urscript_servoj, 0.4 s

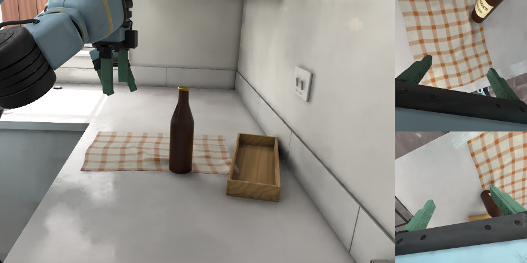R joints 136 5 -69 78 -77 115 -101, 467 9 249, 0 0 -100, 0 100 0, 110. L joints 12 118 41 134 109 -60 45, 417 243 177, 41 -24 -88, -31 -94 11, 110. Torso joints 380. Base. Camera 693 -800 433, -5 94 -33, 100 7 6
servoj([2.3772, 0.0943, -1.2005, 1.3612, -1.3359, 2.0100, -1.7656]) # right
rq_move(0) # right
servoj([0.2014, 2.0552, 0.7077, 2.3435, 1.8995, -1.0514, 0.7774]) # left
rq_move(0) # left
set_torso([0.380])
set_base([0.000, 0.000, 0.0000])

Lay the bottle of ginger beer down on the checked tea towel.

servoj([0.0544, 2.0152, 0.6673, 2.3628, 1.5781, -0.7286, 0.7495]) # left
